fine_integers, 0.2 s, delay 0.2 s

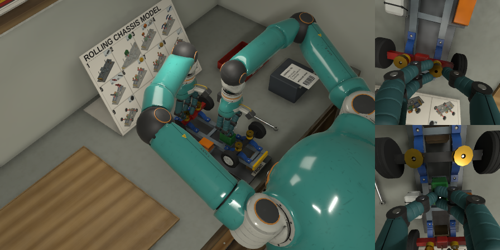R 391 -56 107, 0 0 -100, -8 100 0, 0, tips 0 -9 144, 12 4 143, -12 4 143. L 528 -9 123, 0 0 -100, -23 97 0, 12, tips 0 15 145, 12 -15 147, -12 -14 146. Base. Camera -257 808 1315, 46 -49 -74, -73 -68 -1
39055,-5573,10660,-1227,31356,-2,0,0,-866,14360,1151,364,14301,-1151,356,14309,52786,-850,12288,3698,-31183,20,1240,0,1536,14502,1152,-1468,14656,-1152,-1359,14617,0,0,0

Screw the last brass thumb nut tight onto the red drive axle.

39006,-5361,9998,-1255,31405,70,0,0,-350,14168,1151,563,14433,-1152,566,14430,52860,-783,11989,3695,-31175,20,48,0,122,13911,1152,-321,14232,-1151,-393,14247,2,-16,-4
